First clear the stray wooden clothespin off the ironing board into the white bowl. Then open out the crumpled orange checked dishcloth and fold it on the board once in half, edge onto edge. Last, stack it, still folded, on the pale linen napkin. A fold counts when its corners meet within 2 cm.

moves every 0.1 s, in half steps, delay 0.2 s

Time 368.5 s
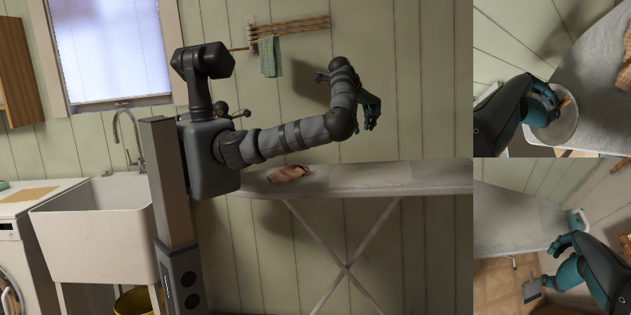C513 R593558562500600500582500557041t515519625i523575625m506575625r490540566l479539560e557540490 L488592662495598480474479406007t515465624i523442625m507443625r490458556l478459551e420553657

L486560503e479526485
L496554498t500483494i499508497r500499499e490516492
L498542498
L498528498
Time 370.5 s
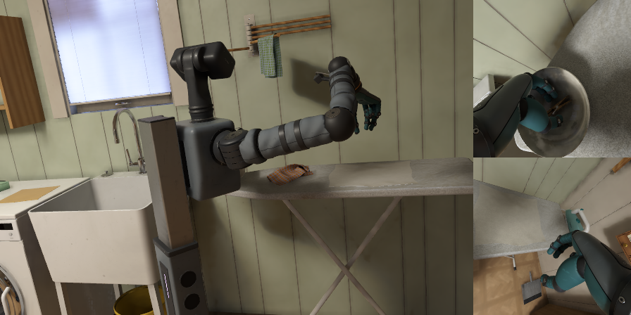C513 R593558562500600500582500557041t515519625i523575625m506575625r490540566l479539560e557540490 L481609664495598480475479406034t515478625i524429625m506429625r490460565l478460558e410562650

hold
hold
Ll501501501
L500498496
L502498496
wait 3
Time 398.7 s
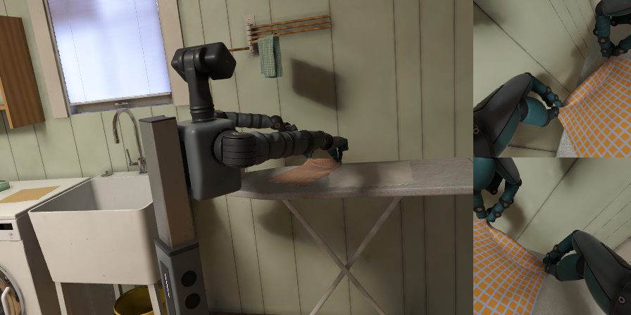C513 R596606661530587539552451570000t514539625i524550626m507552626r490543556l478542551e543564563 L570606691518598508412520457000t514461623i525450625m506441623r490457556l478458551e476550659

hold
hold
hold
hold
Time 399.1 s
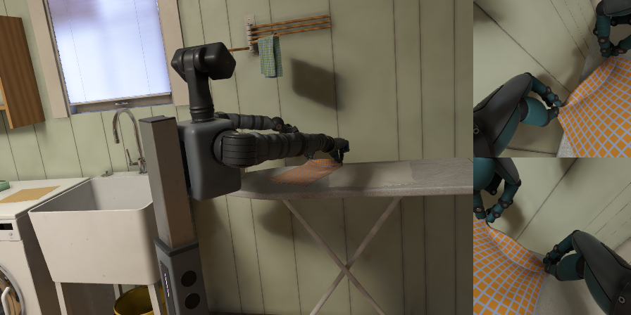C513 R597607662530586540552450569000t514539625i524550626m507552626r490543556l478542551e539566567 L571608692518598509412520457000t514461623i525450625m506441623r490457556l478458551e477552658

R485488487498502502500 L490488488
R477474481494502504500 L477474481500498502500
R469454471492502506500 L463454471498498504500
R459442463488502510500 L452442460496496506500
R450438458482500513500 L446440454496496508500e454460508
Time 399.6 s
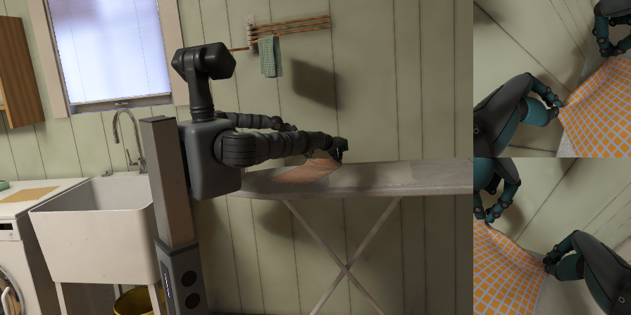C513 R595605661530588538553452570000t514539625i524550626m507552626r490543556l478542551e544563563 L569605690518598509412520457000t514461623i525450625m506441623r490457556l478458551e475549659

R446444454481500515500 L442446450494496508500e458464506
R444452450479500517500 L442454446494494510500
R440464446477500519500 L442464442494494512500
R438486444477500521500 L442484440494496512500
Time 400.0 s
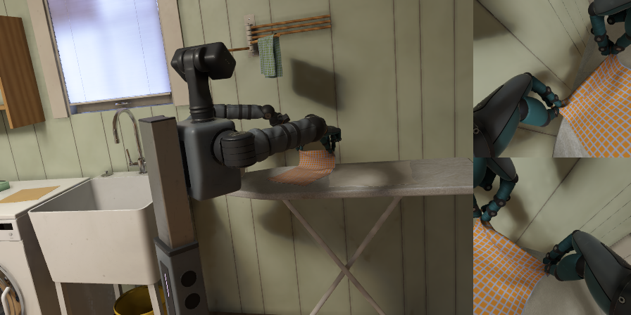C513 R586592652522594527558465573000t514539625i524550626m507552626r490543556l478542551e552551553 L558593681513599506413515454000t514460623i525450625m506441623r490457556l478458551e463541662

R440508444477498519500 L440506440492496510500
R442526446481498517500 L442524442494496508500
R446536448485500515500 L446536446496496508500
R450544452488500510500 L452544452496496508500e480508503
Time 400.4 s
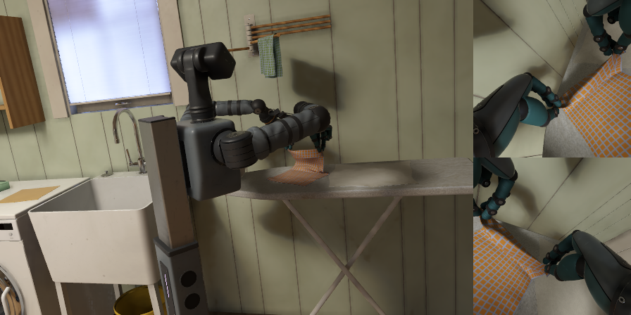C513 R573589640510599511561485577000t514539625i524550626m507552626r490543556l478542551e555544547 L545589669506600503414506450000t514460623i525450625m506441623r490457556l478458551e453539662

R454548458492498506500 L456548456e480510503
R459548461494498504500 L458546459498500502500e486514501
R463544463496500504500 L463544461498500502500e486516503
R469538469 L469536467498500502500
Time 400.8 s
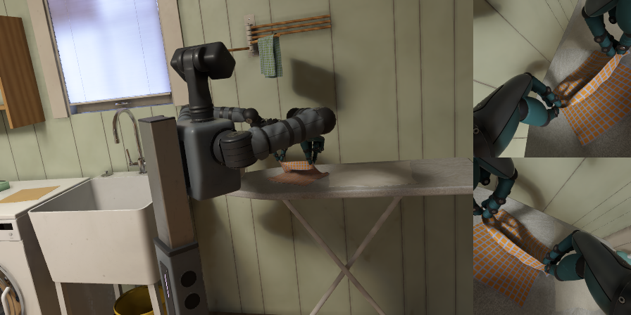C513 R561598629502600503562496579000t514539625i524550626m507552626r490543556l478542551e558546542 L534598658501600501415502447000t514460623i525450625m506441623r490457556l478458551e447541663

R475532473 L475532475
R481528479498500500500 L481528481
R485524485 L485524483
R490518488 L490516488
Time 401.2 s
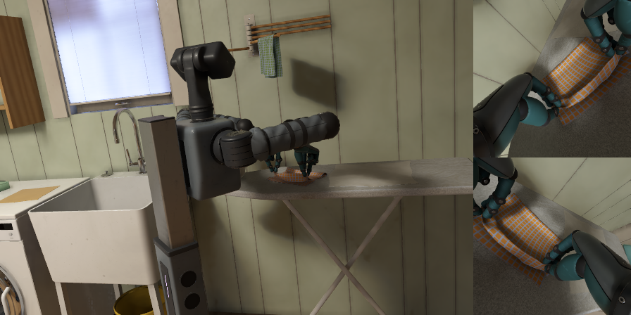C513 R554607623501600501562499578000t514539625i524550626m507552626r490543556l478542551e559549538 L527607651500600500415500447000t514460623i525450625m506441623r490457556l478458551e444545663

R494512492 L494510492t502490497
R496508492t502508496i499499499m499500498r500499502l500499501 L496504494t502497499i499500500m500498501r500501502l500501501
R496504492t501493499i501512501m500512500r500499504l500499503 L494500494t501510501i500487502m500491502r500501503l501501503
R498504490t501482500i500519501m500518500r500497507l501497506 L494500494t501518501i500479500m500486502r500502508l501503506
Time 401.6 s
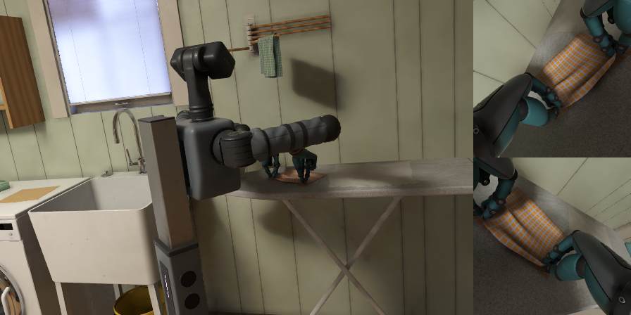C513 R552611621501600501562499578000t514539625i524550626m507552626r490543556l478542551e560551538 L524611649500600499415500447000t514460623i525450625m506441623r490457556l478458551e443547664

R498502490t501479500i500519500m500519500r500498508l501498507 L494498494t500519501i500482500r500501505l501502507
R496498492t500486500i499513499r500499505 L494498494i499488499
R494496494t500495500m500505500 L494498494t500504500r500500502
R494498494r500500501 L494498494t500501500l500500501
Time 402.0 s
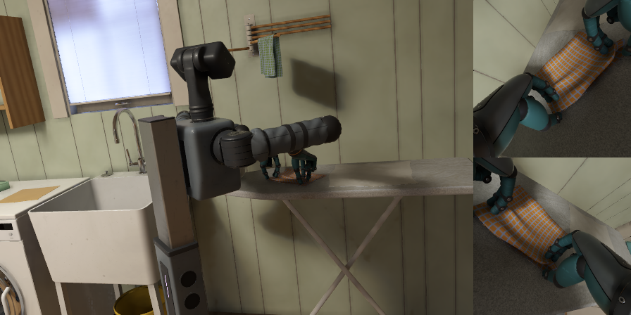C513 R552612619501600500562499578028t515525625i525567626m507569625r490540563l479539557e560551537 L523612648500600499415500447030t515475624i525432626m506429625r490460563l479461557e442547663

R496498492 L494500494r500500502
R496500492 L494500494r500500502
R496500492 L494498494
R496500492 L494498494
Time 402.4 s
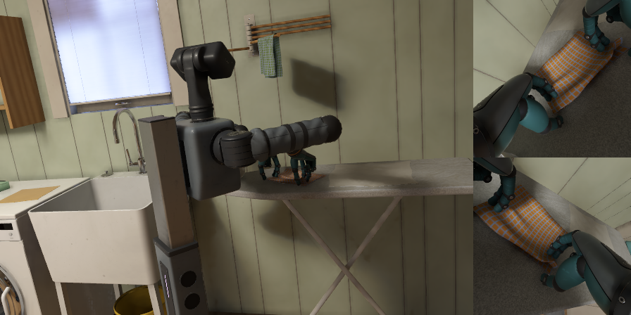C513 R551611618501600500562499578039t515520625i524573625m507574625r490540566l479539559e560551537 L522611648500600499415500447038t515480624i524427626m506427626r490460564l478461559e441547663

R496498492 L494498494
R496498492 L494500494
R496498494 L494498494
R494494492 L494494492
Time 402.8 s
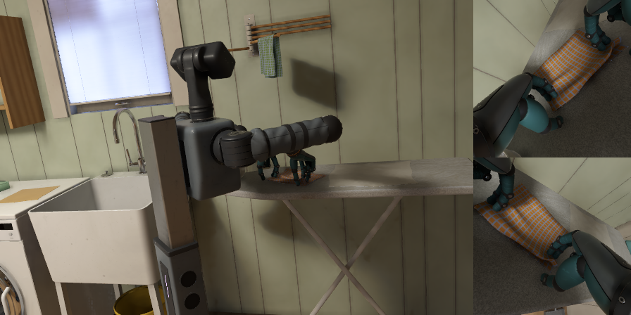C513 R550611617501600500562499578039t515520625i524573625m507574625r490540566l479539559e560551536 L521611647500600499415500447038t515480624i524427626m506427626r490460566l478461559e440548663

R494486492 L494486492
R494472492 L496470492
R496456496 L498454496
R504440504 L504440502
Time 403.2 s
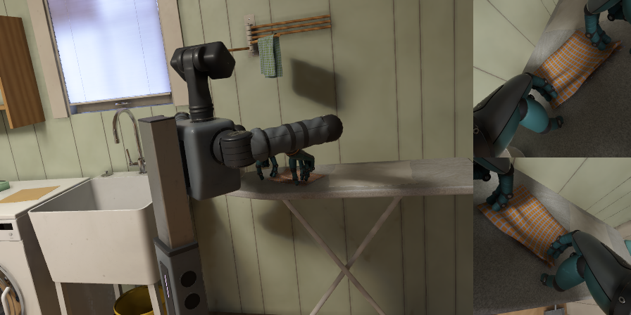C513 R549610616501600500562499578039t515520625i524573625m507574625r490540566l479539559e561550535 L520610646500600499415500447038t515480624i524427626m506427626r490460566l478461559e439548663

R514432511 L514434511
R527438523 L527438525e516472497
R535450533 L537448533
R533462529 L533462529
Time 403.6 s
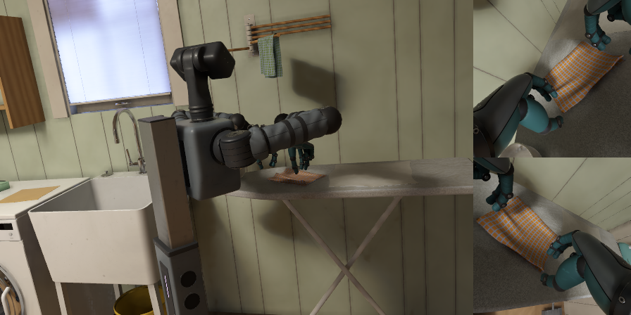C513 R550598617501600500562499578039t515520625i524573625m507574625r490540566l479539559e560543535 L521598647500600499415500447038t515480624i524427626m506427626r490460566l478461559e438545663

R523474519 L523476519
R510488508 L512488508
R500496500 L502496500
L498498498
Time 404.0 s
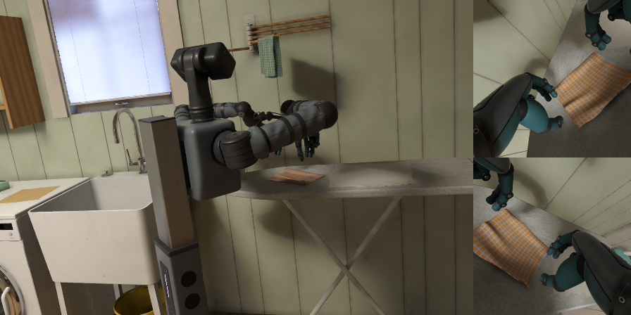C513 R557589624501600500562500578039t515520625i524573625m507574625r490540566l479539559e558540538 L528589654500600499415499447038t515480624i524427626m506427626r490460566l478461559e442540662

hold
hold
hold
R510508508 L510510508i500499500m500499500
R523520521500502500500 L525520521
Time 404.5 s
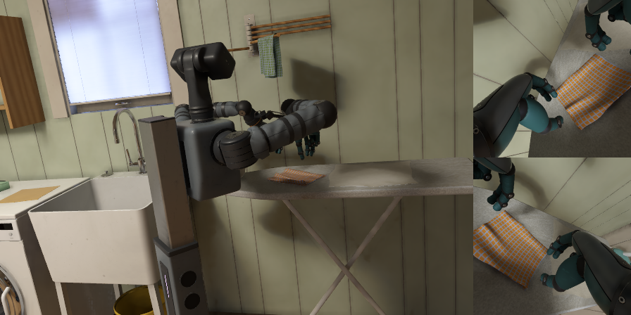C513 R557589625501600500562499579039t515520625i524573625m507574625r490540566l479539559e558540539 L529589654500600499415500447038t515480624i524427626m506427626r490460566l478461559e443540662

R537534539 L545536536
R548546552500504500500 L558546548
R548554548502504500500 L556554546e556506500
R539556539502502500500 L543556536
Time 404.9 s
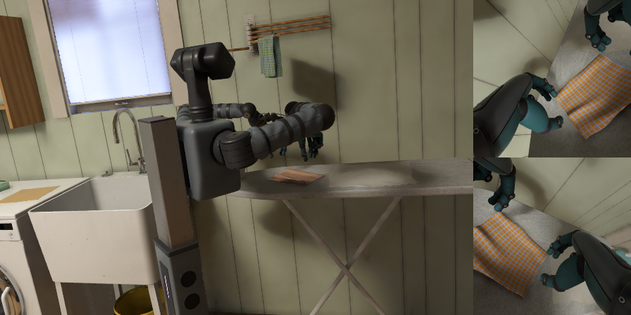C513 R562593630501600500563500578039t515520625i524573625m507574625r490540566l479539559e557543543 L534593659500600499415499447039t515480624i524426626m506426626r490460566l478461559e448540663

R527554523 L527554521
R512550510 L514550511
R504540502 L506538504
R502530500 L500528498
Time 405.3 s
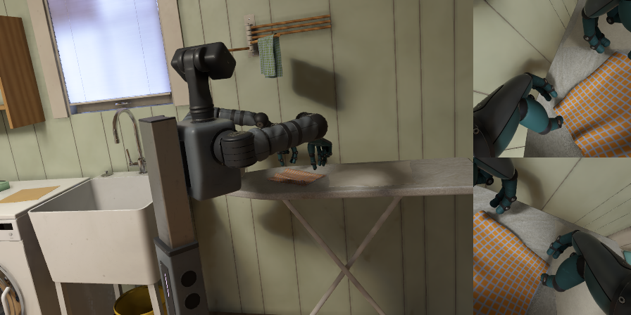C513 R571606639500600499564501577039t515520625i524573625m507574625r490540566l479539559e553551552 L544606668499600499415499447039t515480624i524426626m506426626r490460566l478461559e457543663

R500520498 L498520496
R498512496 L500512496
Lt501500500
Rt500499500 L498508498
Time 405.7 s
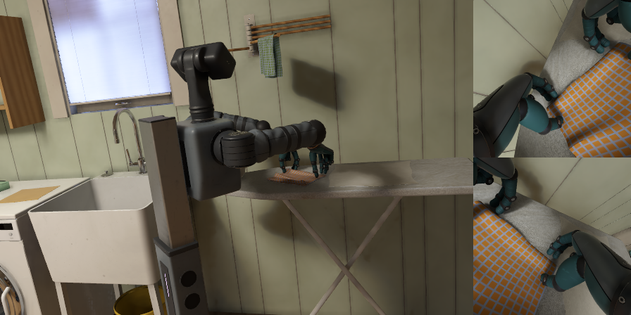C513 R572613640500600500564500577038t515520625i524573625m507574625r490540566l479539559e552556554 L545613669500600499415500447039t514480624i524426626m506426626r490460566l478461559e459546663

hold
Rt500503500i500497500m500497500 Lt501498501i500504500m500503500
Rt500505500i500495500m500495500 Lt501496501i500506500m500506500
Ri500495500m500495500 Lt501495500i500506500
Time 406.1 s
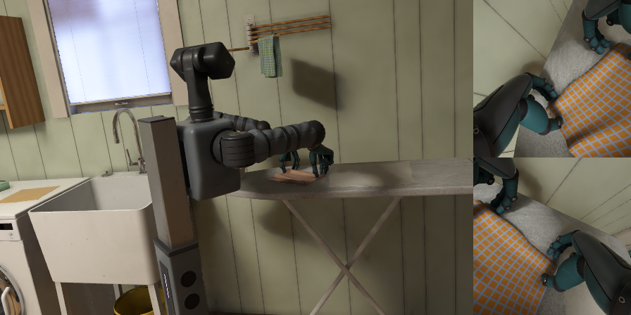C513 R572613640500600500564500577038t515520624i524573625m507574625r490540566l479539559e552556554 L546613669500600499415500448039t514480624i524426626m506426626r490460566l478461559e460546663

Rt500506500i500495500m500495500 Lt501493500i500506500m500506500
Ri500495500m500495500 Li500506500m500506500
Rt500507500i500495500m500495500 Lt501498500i500507500m500506500
Rt500507499i500495500m500495500 Li500507499m500506499
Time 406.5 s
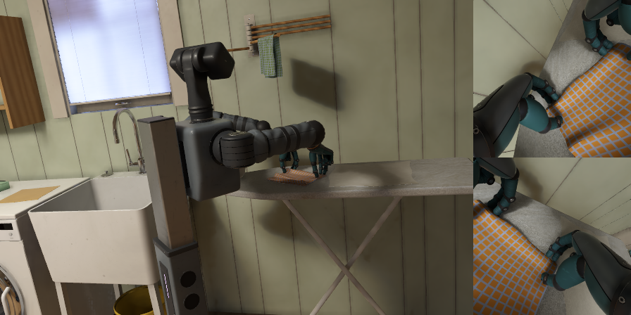C513 R572613640500600500564500577030t515522625i524567625m507567625r490540566l479539559e552556554 L545613669500600499415500447030t514479625i524434626m506433626r490460566l478461559e460546663

Rt500503499i500495500m500495500 Li500507499m500506499
Ri500494500m500495500 Li500506500m500505500
Ri500494500m500495500 Li500505500m500504500
Ri500494500m500495500 Li500506500m500504500
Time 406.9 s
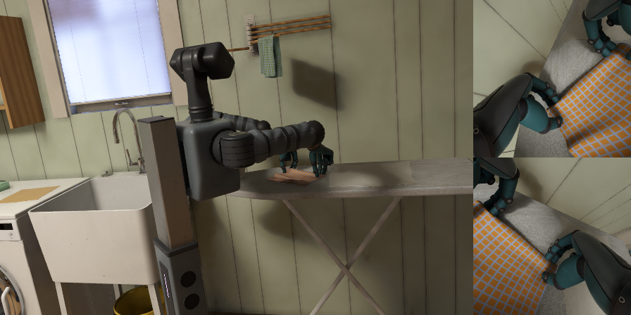C513 R572613640500600500564500577022t515524625i524561626m507561625r490540566l479539559e552556554 L546613669500600499415499447023t514480625i524442625m506441625r490460566l478461559e460546663

Ri500494500m500494500 Li500507499m500505500
Ri500494500m500494500 Li499507499m500505500
Ri500493499m500494500 Li499506498m500505500
Ri499493498m499493499 L496508498i499505499m500505500
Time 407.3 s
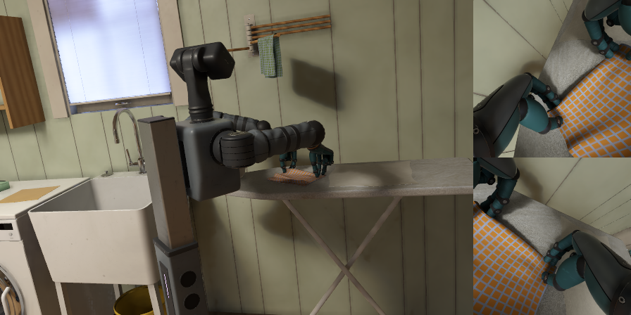C513 R572613640500600500564500577016t515523625i524554626m507555626r490540566l479539559e552556554 L546613669500600499415500447018t514480625i525448626m506446625r490460566l478461559e460546663

Rt500506499i499497499m499497498 Lm500505500
Rt501511498i499497498m499495497r500500499l500500499 Lt502488499m500501499
R498504494500502500500t501515497i498496498m499494497r500500497l501500497 Lt502482497i498505498m500503497r500500497l501499498
R500504496t501514497i498495499m500495498 Lt502478496i498507498m499504497
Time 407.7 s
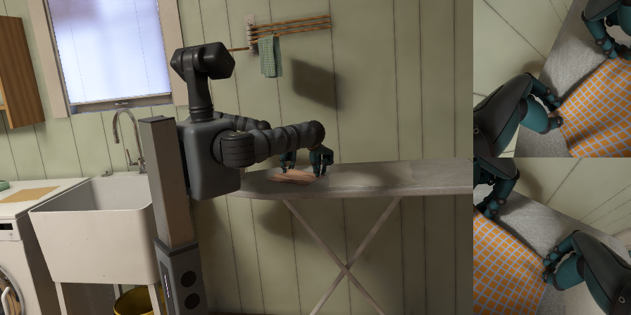C513 R572613640501600500564500577008t515525624i523547625m506550625r490540566l479539559e552556554 L546613669500600499415499447013t514480625i524452625m506452625r490460566l478461559e460546663

Rr500500497l501501497 Lr500500497l501499497
Rt501508498i499496498m500496498r500500497l501500497 Lm499504499r500500497
Rm499496499l500500498 Lt502485496i498505498m500505498l500500498
Rt501508498r500500497l500500498 Lr500500497l500500498
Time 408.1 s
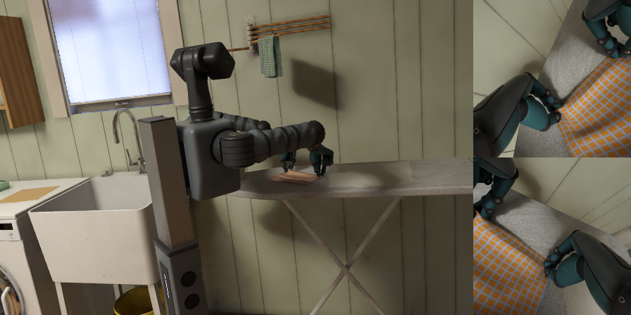C513 R572613640501600500565499576000t515536623i522544623m506546623r490540562l479539556e552556554 L546613669500600499415500447002t514471624i523455624m506454624r490460563l479460557e460546663

Rm500497499l500501498 Lt502484496m500505498l500500498
Rm500497499r500501497 Lr500499497l500499498
Rt501509498l500501498 Ll500499498
Rr499501498 Lt502483496m499505498r500499497l500499498
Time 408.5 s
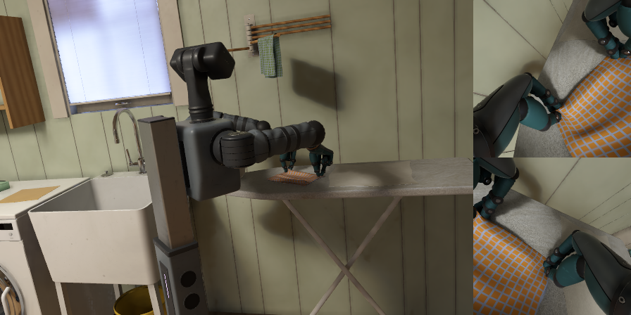C513 R572613640501600500565499576000t515536623i522543623m506544623r491540559l479540553e552556554 L546613669500600499415500447002t514472625i523455624m507454624r490460560l479460554e460546663

R500500496m500497499r499501499l500501499 Lr500499498l500499498
L498506498
R500500496t502509497r500502499l500501499 L498504498r500499499
R500498496t502510497 Lr500499499
hold
